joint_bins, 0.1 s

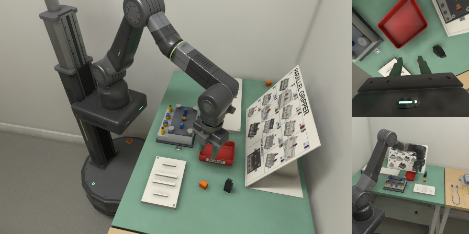R joints 13 46 63 0 71 94, 626 -201 109, 0 1 -100, 95 -31 0, 42. Torso joints 430. Base. Camera 773 -735 774, -33 65 -68, 89 45 -1

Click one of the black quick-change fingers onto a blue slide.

129 139 107 127 138 117 97 128 128 128 128
